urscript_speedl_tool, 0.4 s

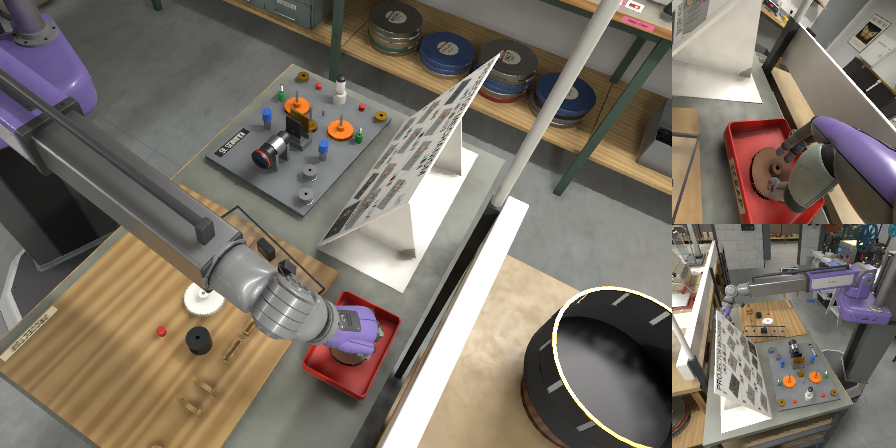R 74 801 302, 0 100 0, 98 0 18, 30, tips 15 25 122, 24 70 123, 6 70 123, -8 30 74, -18 32 66. Base. Camera 842, 5 83 56, 100 -6 0

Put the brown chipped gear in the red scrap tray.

speedl(in_tool([0.089, -0.163, -0.074, 0.00, 0.00, 0.00]), a=5)
rq_move(173)
set_thumb([0.000, 0.000, 0.000])
set_index([0.000, 0.000, 0.000])
set_middle([0.000, 0.000, 0.000])
set_ring([-0.002, 0.001, 0.007])
set_little([0.000, 0.000, 0.006])
set_base([0.000, 0.000, 0.000])
